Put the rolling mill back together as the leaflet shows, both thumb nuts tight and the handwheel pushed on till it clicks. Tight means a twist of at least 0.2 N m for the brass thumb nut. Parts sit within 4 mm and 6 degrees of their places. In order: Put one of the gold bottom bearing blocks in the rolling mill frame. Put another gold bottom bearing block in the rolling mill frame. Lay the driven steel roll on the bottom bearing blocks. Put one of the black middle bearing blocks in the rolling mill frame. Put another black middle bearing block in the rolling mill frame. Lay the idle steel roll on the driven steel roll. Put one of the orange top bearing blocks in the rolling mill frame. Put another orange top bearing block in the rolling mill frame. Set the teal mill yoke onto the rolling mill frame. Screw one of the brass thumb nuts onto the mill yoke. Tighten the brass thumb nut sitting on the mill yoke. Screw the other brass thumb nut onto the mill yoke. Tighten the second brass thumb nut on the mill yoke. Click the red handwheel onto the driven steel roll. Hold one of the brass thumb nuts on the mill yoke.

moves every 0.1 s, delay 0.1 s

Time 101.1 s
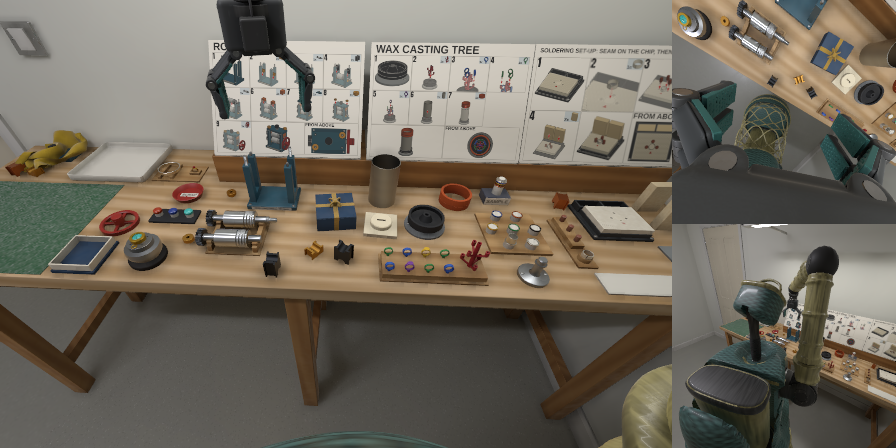C543 R474551373500600500598500521112e542453281 E487542

hold
E510498
E535495
E568490
E599485
E618482
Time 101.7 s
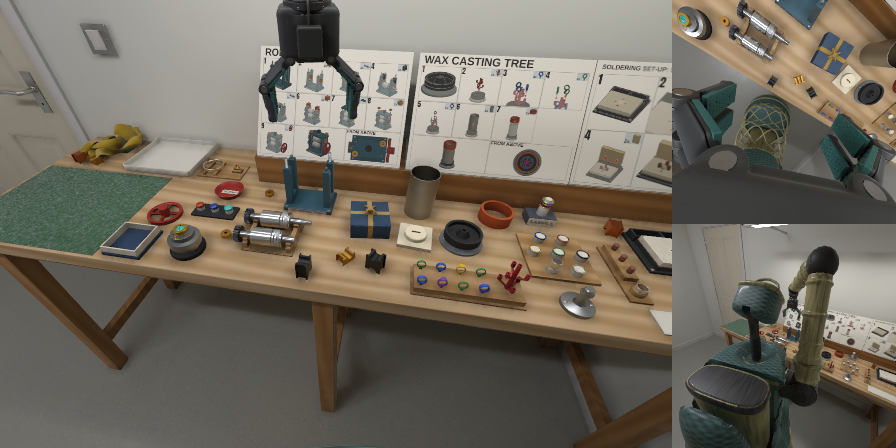C541 R500552375500600500600500504112e550454273 E498541

E620481
E604484
E574488
hold
hold
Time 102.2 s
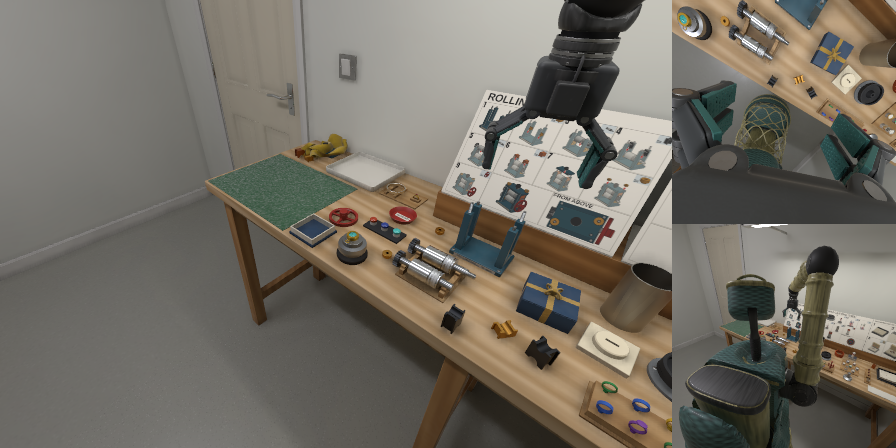C536 R578554353500600500587500450112e567456240 E530536

hold
hold
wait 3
R500503500500501500460
R501508499500503500460
R503519498500507500460
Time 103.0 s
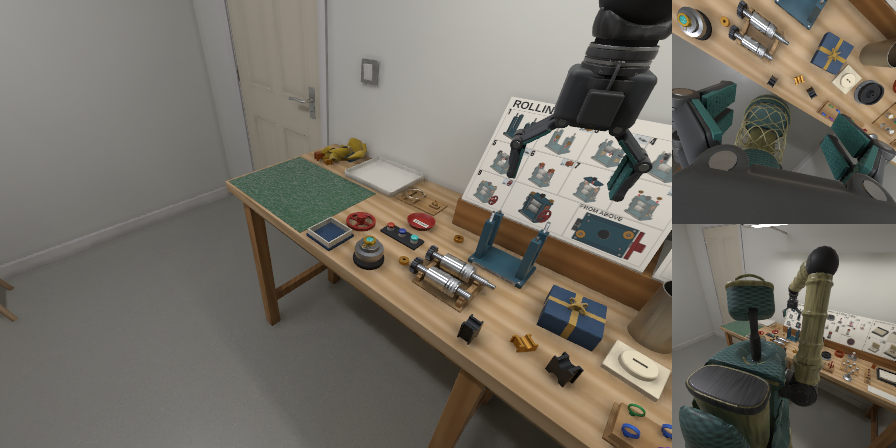C536 R582554350500600500585500447112e567456238 E532535

R504531498500511500467
R505540498500514500500
R507543498500516500500
R508543496500517500500
R508542494500517500500
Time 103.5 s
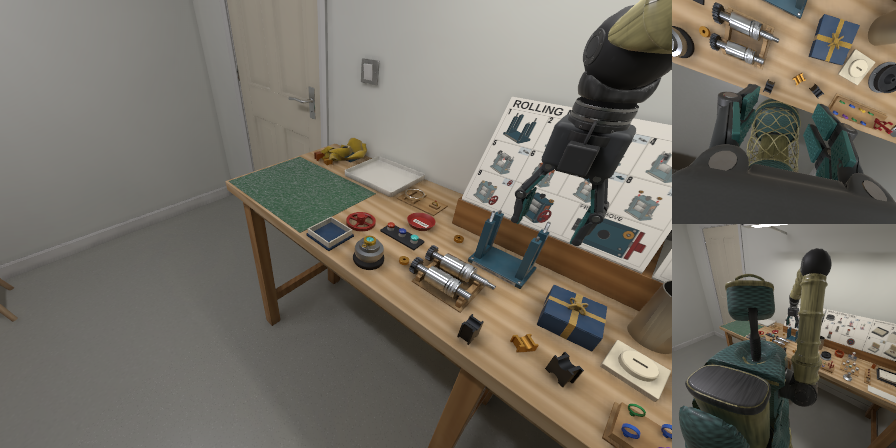C536 R585572349500600500571500430070e564458245 E532535

R507539495500515499500
R505535497500513499500
R503523498501509500500
R501511499501504500500
hold
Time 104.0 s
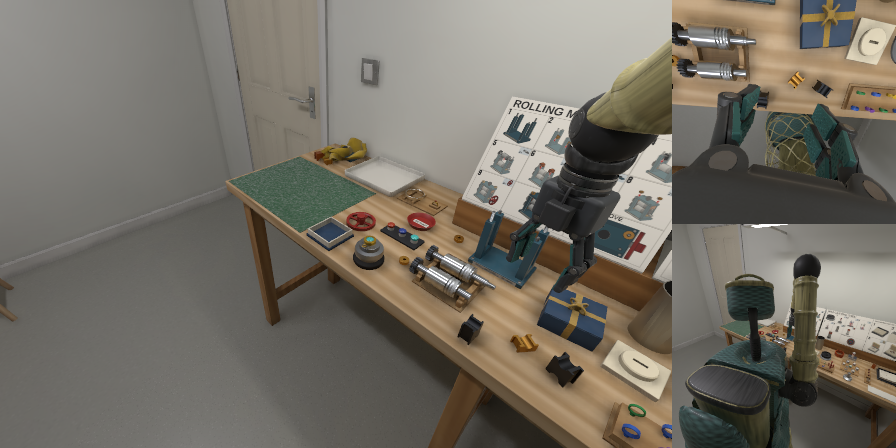C536 R588592346500600500550500414070e560461254 E532535

R499500499
R499500500
hold
R500500500500500500486
R500502500500501500500
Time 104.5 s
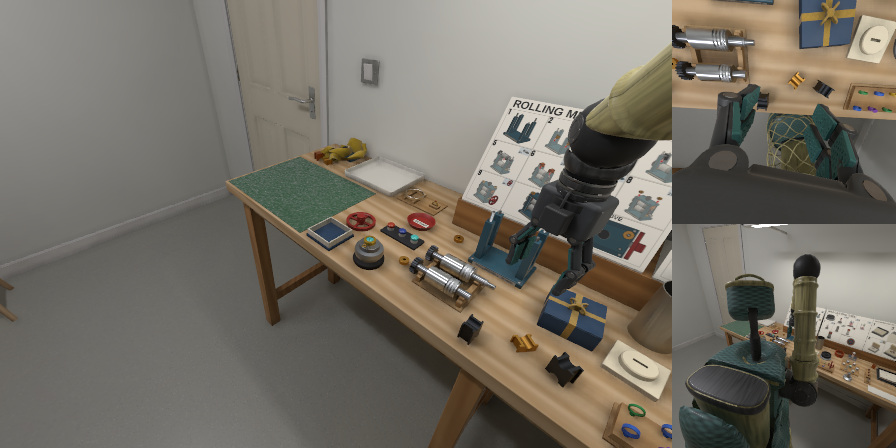C536 R588592346500600500549500413070e560462255 E532535

R501506500500502500500
R502514499500506500500
R504523498500510500500
R505531497500513500500
R505535497500514500500
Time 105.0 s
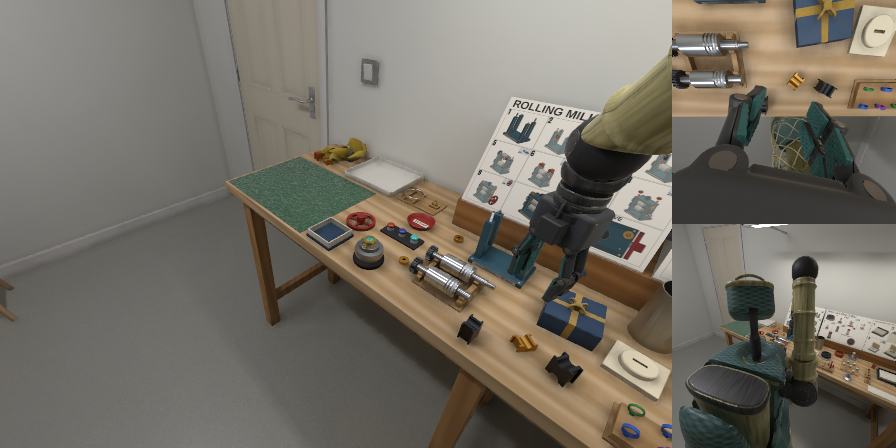C536 R589599346500600500541500409056e559463259 E532535

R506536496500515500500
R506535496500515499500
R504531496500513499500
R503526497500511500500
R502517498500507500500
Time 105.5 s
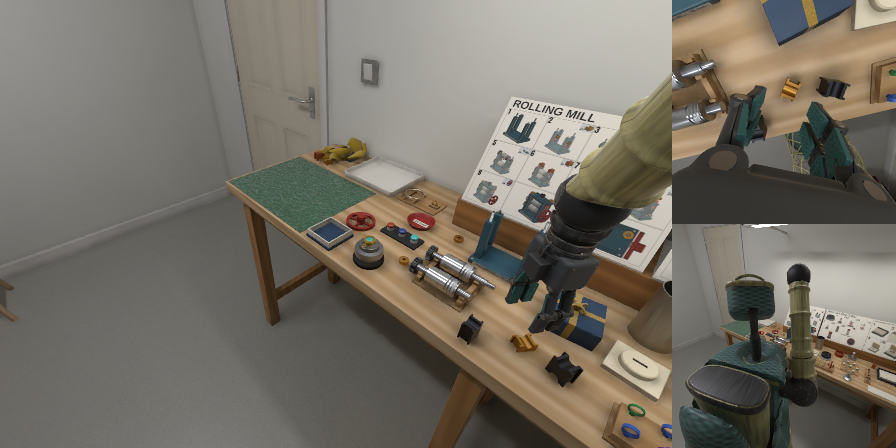C536 R592618344500600500515500401056e558470271 E532535

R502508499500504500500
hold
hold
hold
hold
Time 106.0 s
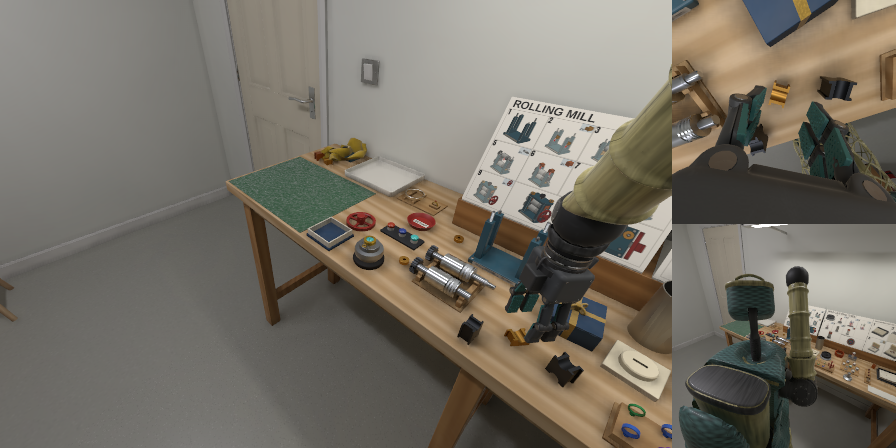C536 R593623343500600500507500400056e558472275 E532535

hold
R499501502500500500490e506500500
R498504506e511502501
R496509513500499500500e512507508
R493513520500498500500e507511515
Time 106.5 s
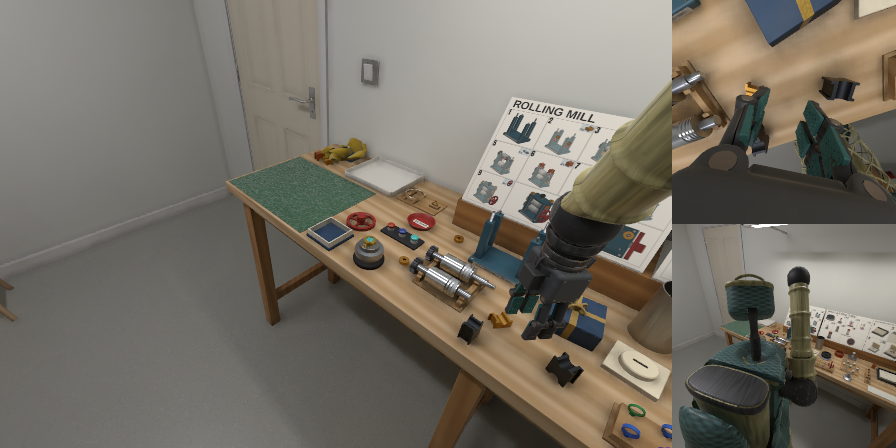C536 R593623345500600500507500400045e561473275 E532535

R492514523500498500500e502514519
R493514522e500514518
R496509515501499500500e503509512
R498504507e507503504
R500501502e506501500
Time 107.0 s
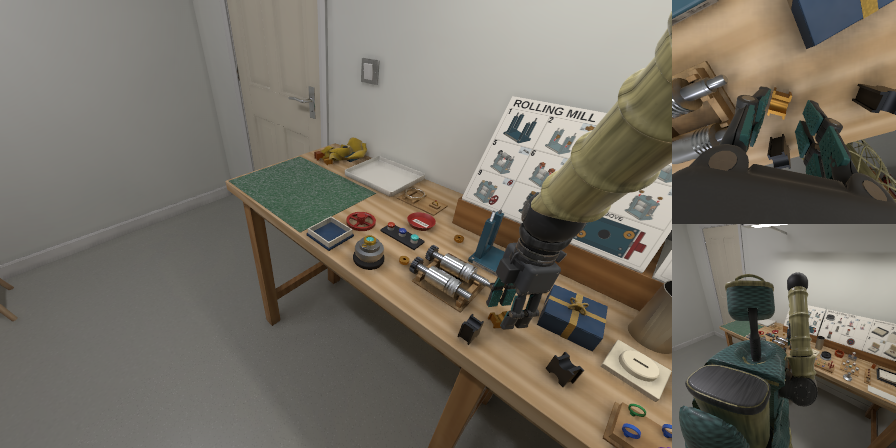C536 R590630355500600500510500401046e563479284 E532535

Re502500499
hold
hold
R500502500
R500505500
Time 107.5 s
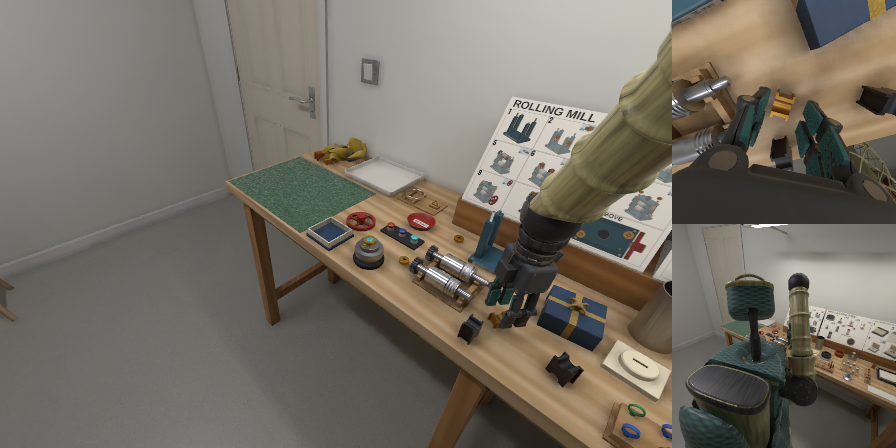C536 R590631356500600500510500401046e564480284 E532535

R500510501
R501513502
R501512502
R500507501
R499502500
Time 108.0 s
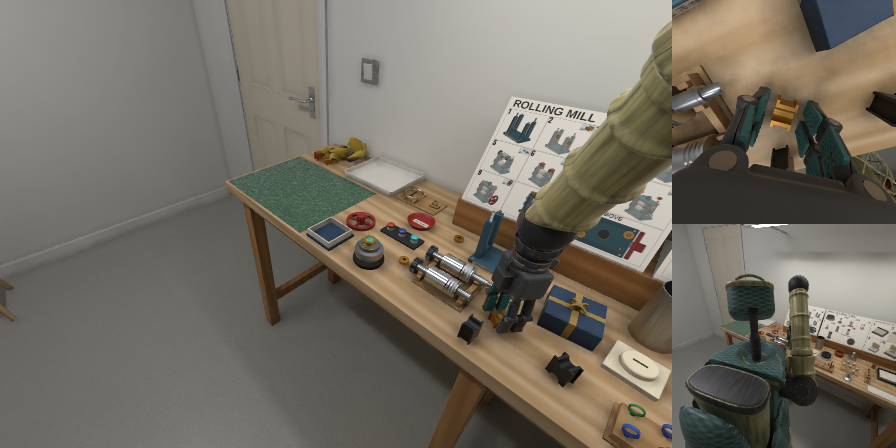C536 R590636356500600500510500401046e565483287 E532535

hold
R500500500500500500469
hold
hold
hold
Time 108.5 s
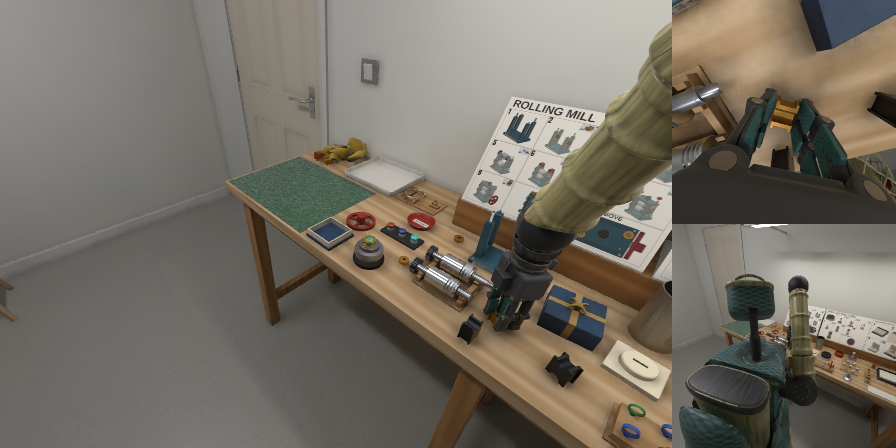C536 R590636356500600500510500401026e565483288 E532535

hold
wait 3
R500496500
R500490500
R500476501
R501462502
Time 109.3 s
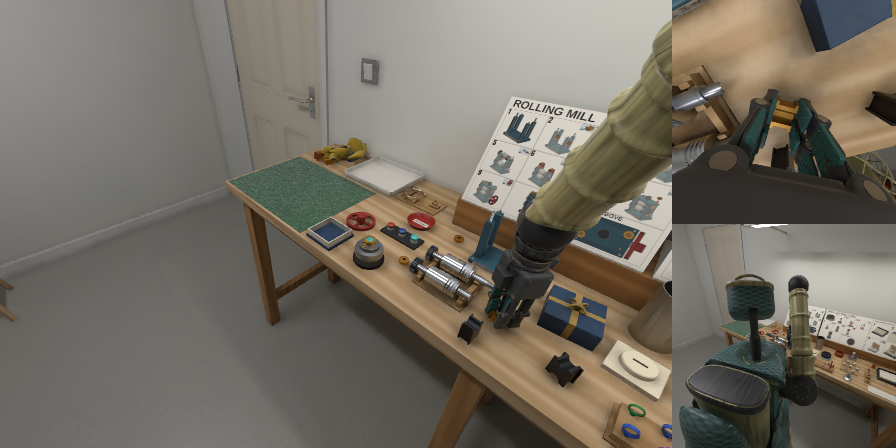C536 R590635356500600500510500401026e565482287 E532535

R503453503500498500500
R505452506500496500500e499482476
R510458512499492500500e508489483
R515465518499488500500
R517470521500485500500
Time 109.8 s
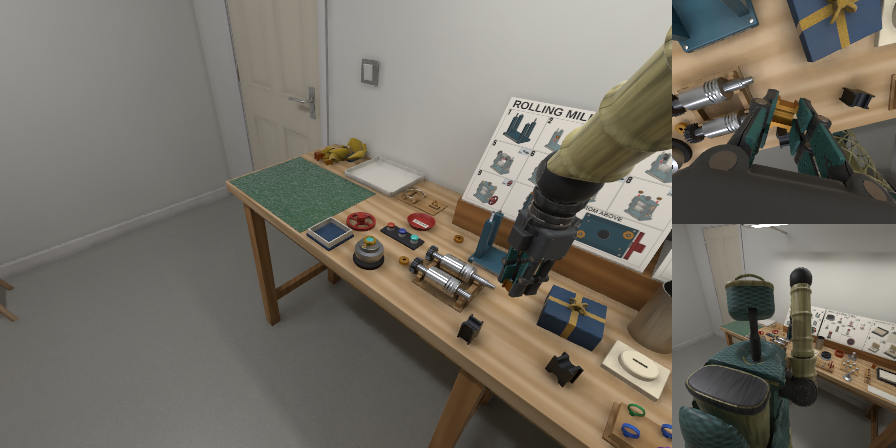C536 R593611360500600500517500402026e564473275 E532535

R518472523500483500500
R520474525500482500500
R523478527500482500500
R526487531500483500500
R528495533501484500500
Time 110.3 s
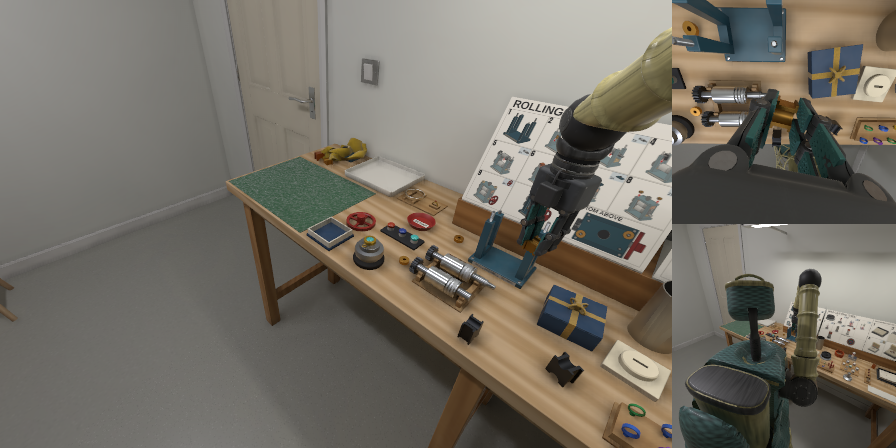C536 R604596373500600499548500412026e577475275 E532535

R527500534501486500500
R525501531501488499500
R518501522501492499500
R508500512501496500500
R502499504
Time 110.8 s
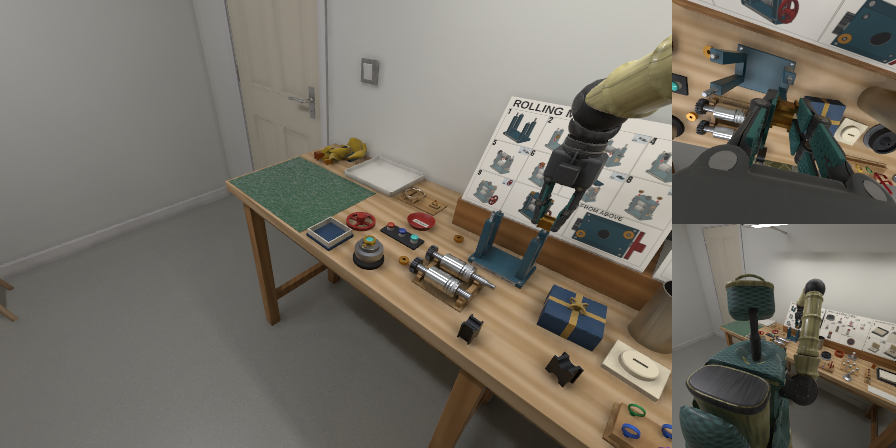C536 R617595389500600500568500426026e589486284 E532535

hold
hold
hold
hold
R499500500
R500502500
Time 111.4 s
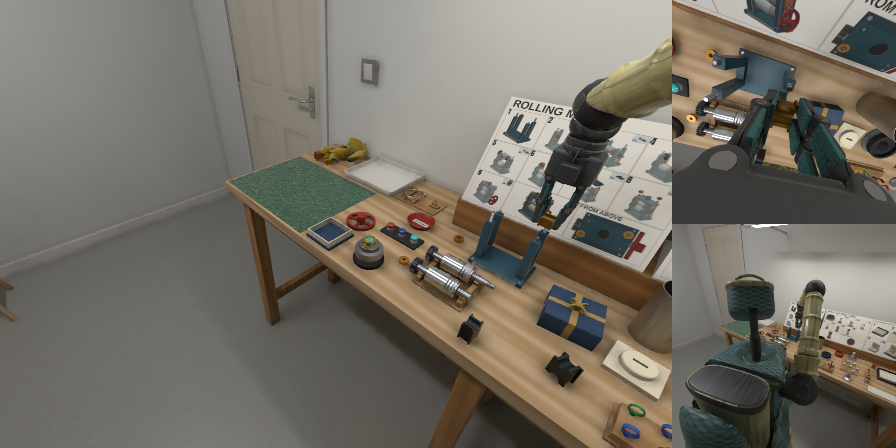C536 R618595390500600500569500427026e590487285 E532535

R500508500
R501513501
R501515502499500499500
R501514502
R500510501
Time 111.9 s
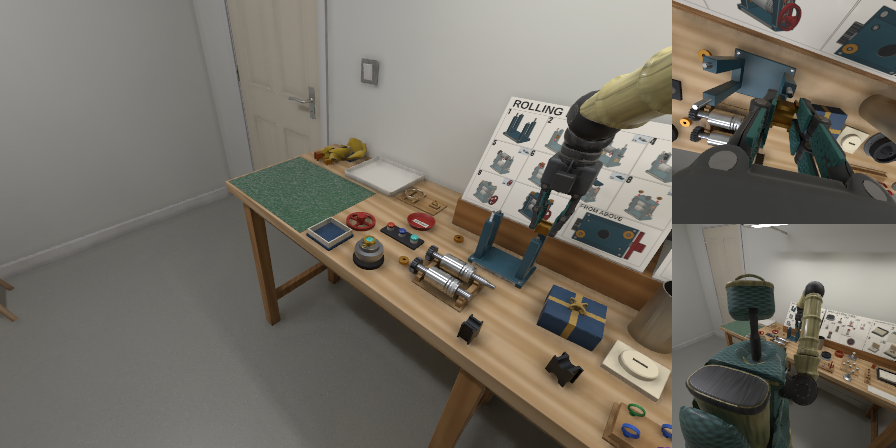C536 R619601391500600499569499427026e591489287 E532535

R501504500
R501501500
hold
hold
hold
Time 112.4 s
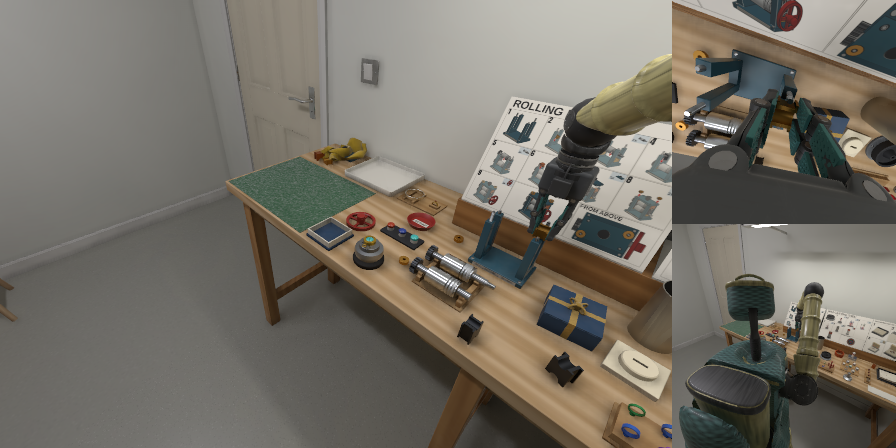C536 R619604391500600499569499427026e591491288 E532535

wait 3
R500501500
R500504499
R500507499
R501508500
R501507500e507504501
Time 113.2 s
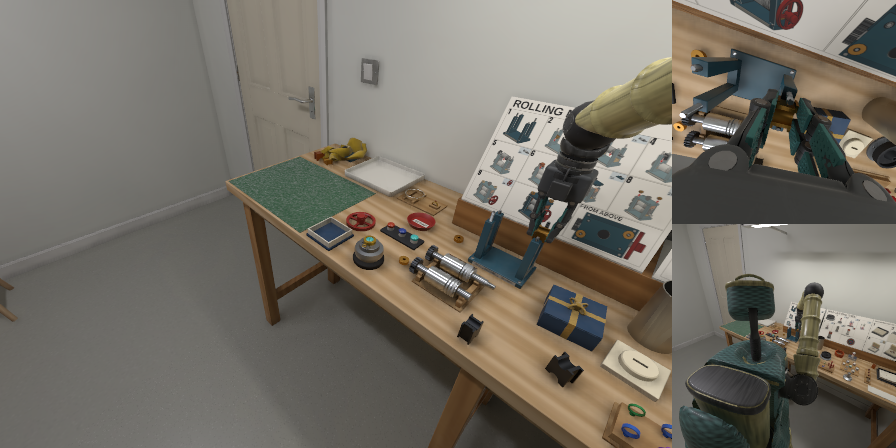C536 R619605391500600499569499427026e591491289 E532535

R500505500e506502500
Re502501500
R500500500
hold
hold
